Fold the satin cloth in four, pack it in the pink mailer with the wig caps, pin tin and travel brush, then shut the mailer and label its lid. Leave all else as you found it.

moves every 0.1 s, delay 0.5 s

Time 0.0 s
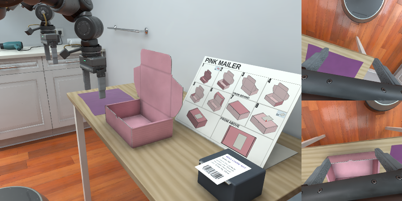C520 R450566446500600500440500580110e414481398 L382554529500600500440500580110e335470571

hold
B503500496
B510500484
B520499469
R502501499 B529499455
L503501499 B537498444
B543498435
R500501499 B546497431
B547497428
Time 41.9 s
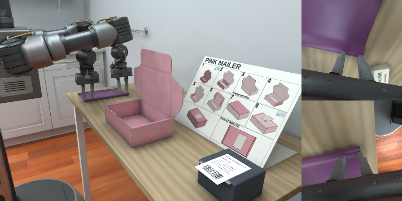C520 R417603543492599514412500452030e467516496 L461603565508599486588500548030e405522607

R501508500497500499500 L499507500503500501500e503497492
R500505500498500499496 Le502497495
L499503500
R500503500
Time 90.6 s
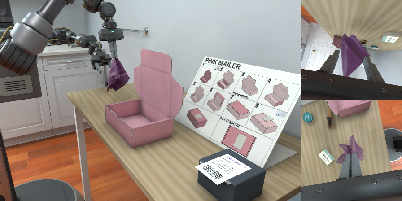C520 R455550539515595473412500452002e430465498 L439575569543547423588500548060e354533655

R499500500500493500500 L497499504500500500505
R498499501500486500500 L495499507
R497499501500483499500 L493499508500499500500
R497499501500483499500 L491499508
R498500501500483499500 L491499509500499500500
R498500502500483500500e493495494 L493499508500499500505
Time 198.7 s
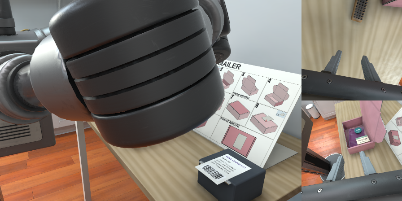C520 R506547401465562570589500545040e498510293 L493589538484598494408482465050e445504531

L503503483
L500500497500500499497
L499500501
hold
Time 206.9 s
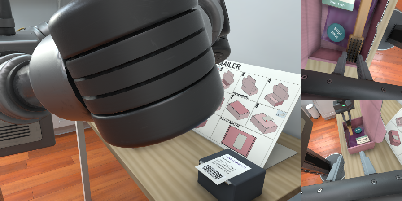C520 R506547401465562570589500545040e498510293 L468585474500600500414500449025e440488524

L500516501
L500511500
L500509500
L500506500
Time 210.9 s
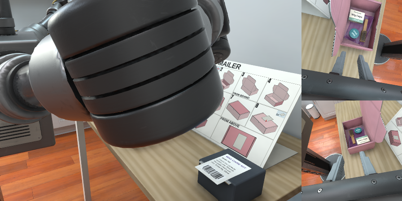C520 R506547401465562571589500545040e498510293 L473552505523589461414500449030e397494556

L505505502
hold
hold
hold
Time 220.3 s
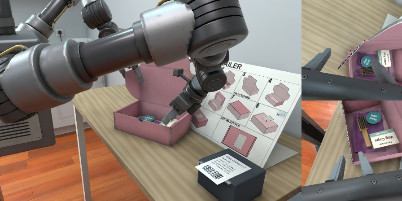C520 R513585430448579533554500584034e523504350 L482565491537587534567500426100e431467509

R507499502 L507500502 B492500503
R509499502500501500500 L510499503 B490500504
R511500502 L512499503500501500500 B489500505
R512500503 L514500503 B487500506
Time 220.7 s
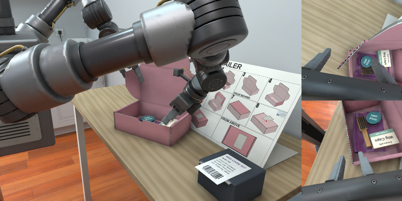C520 R513585430448579533554500584034e523504350 L482565491537587534568500426100e431467509

R513500503500501500500 L516500504500501500500 B486500506
R514500503 L517500504 B485500506
R515500502500501500500 L517499503500501499500 B485500506
R516500502500502500500 L518500503500502500500 B484500507
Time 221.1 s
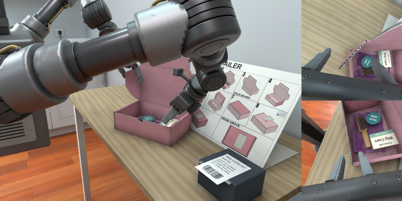C520 R513585431448579533554500584034e520504352 L481565492536587534568500427100e427469508

R516500502 L518500503500502500500 B484500507
R515500502 L517500503e505503497 B485500507
R513499501500501500500 L516500502500501499500 B486500506
R512500500500502500500 L515499502 B488500505
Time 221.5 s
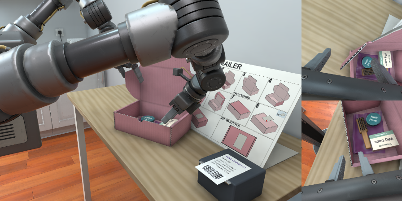C520 R513585432448579533553500585034e515505354 L481565492536587534569500427100e422472507

R511500499 L514500501500501500500 B489500505
R511501499 L513500501500502500500 B490500504
R508500500500501500500 L510500500 B492500503
R505500499 L507499500 B495500502
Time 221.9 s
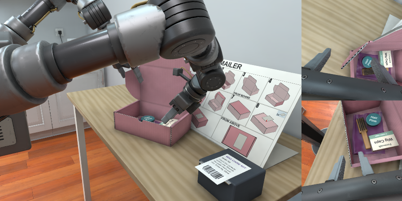C520 R513584432447579533553500585034e511505356 L480565492536587534569500427100e417473504

R503500498 L504500499
R502501498500501500500 L503501499500501500500
R501500498 L502501499
L501500499
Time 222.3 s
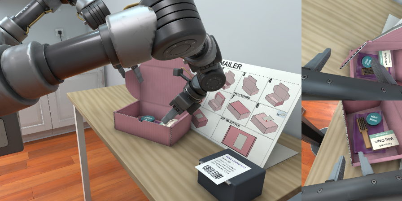C520 R513584431447579533553500585034e508506357 L481565492537587534568500427100e414475501

R500499499
L500499499
hold
hold
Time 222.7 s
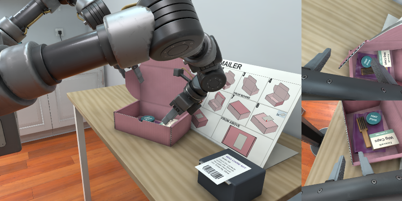C520 R513585431448578533554500584034e507506356 L482565491537587534568500426100e414475501

hold
hold
R495506502500500500503
R492512504500500500496
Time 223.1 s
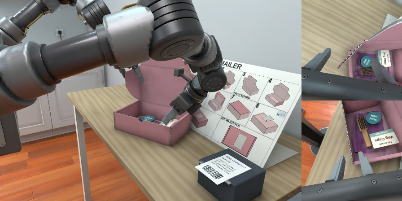C520 R513584430448579533554500584034e507506356 L482565491537587534568500426100e414475501

R490515506
R491514507
R490514507
R490515506500500499496
R490515506
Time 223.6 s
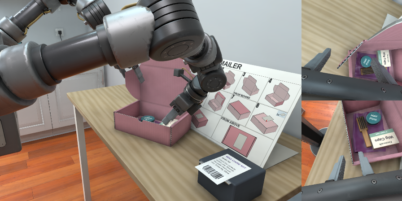C520 R513585431448579533554500584034e508506356 L482565491537587534568500426100e414475501

R490514505
R493509503
R498503501500501500500
hold
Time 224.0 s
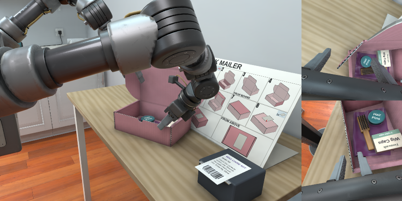C520 R509592433448578533554500584030e509510357 L482565491537587534568500426100e414475501

R500500499500500500493
hold
hold
R500499500500500500493
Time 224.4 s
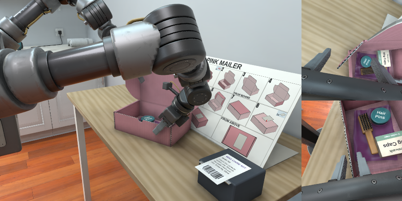C520 R505597435448579533554500584026e509513358 L482565491537587534568500426100e414475501

hold
hold
R500500500500500500496
hold
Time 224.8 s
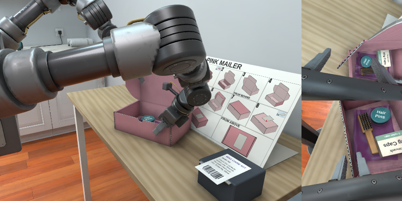C520 R505597435449579533554500584019e509513358 L482565491537587534568500426100e414475501

R499500500500500500497
hold
hold
hold
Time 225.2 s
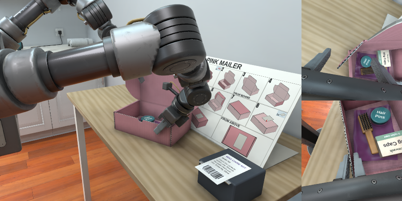C520 R505597435449579533554500584012e509513358 L482565491537587534568500426100e414475501

R496500500500502500500 L497501496500504499496
R492499499500504500500 L494501493501509499500
R488499498500506500500 L494501496501512499494
R486499497500506500500 L495500501501513498494
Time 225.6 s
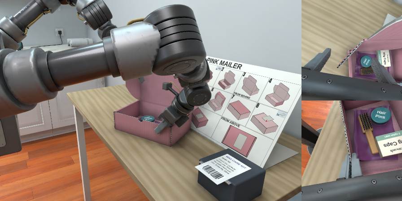C520 R505597435449579533554500584003e509513358 L482565491537587534568500426100e414475501

R485500498500507500500 L496501505501515497500
R484500499500507500500 L496501505502516497494
R483500499500508500500 L496501506502517497500
R482500499500508500500 L497501507501518497494
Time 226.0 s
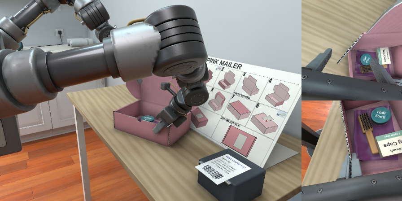C520 R502597435450579536559500581003e510514354 L480565489541586530559500420094e412475503

R481500500500508501500 L497501508500519497500
R481500502500508501500 L497501509500519497494e476511531
R481500502500508501500 L497500509501519497500
R481500502500508501500 L497500508501518497494
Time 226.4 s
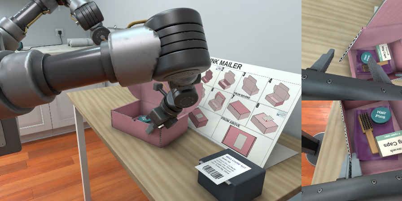C520 R497597434454579540566500575003e510514349 L479566491549584524543500410084e408476510

R481500502500508501500 L499500508500518497500
R482500503501508501500 L500500509499517497494
R484500503501507501500 L500500509499516497500
R485500503500506501500 L500501507499514497494
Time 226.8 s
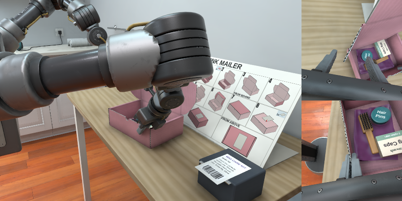C520 R488597434461579546576500565003e510516343 L478566495558581508514500401072e396481525

R487499503500505501500 L500500505500512497500
R489499503501504501500 L500500504500510498494
R494499501501503500500 L500500503500506499500
L500500501499503500494
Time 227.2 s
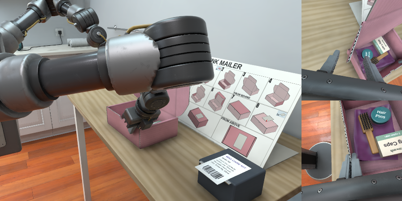C520 R482597435466579550582500557003e510517342 L477566498562579495492500400060e389487534

R500499500
L500500500500500500494
hold
R500500500
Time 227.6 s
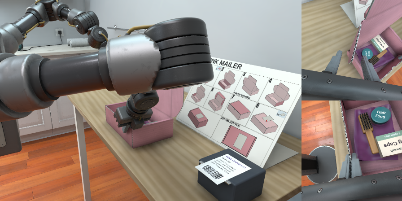C520 R477597436469579553586500551003e510517343 L477566500562577485476500403048e383493540

L501500499500499500493
L502500498500498500500
L502500498500498500493
L501500499500498500500
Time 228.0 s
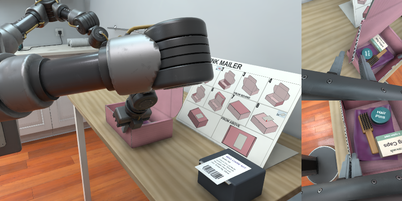C520 R477597436470579553586500550003e510517343 L477566500562577484475500403036e383493541

L500500499500498500493
L499499499500497500500
L499499498500495500494
L499500496500490500500e508489490
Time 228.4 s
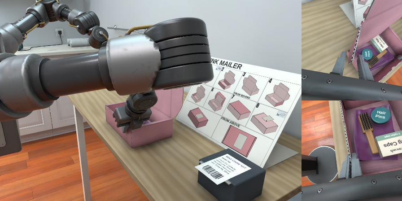C520 R477597436470579553586499550003e510517343 L478566500562577485476500403022e383493541

L500500493500486500497
L500500492500483500500
L500500491500481500500
L500499492500480500500
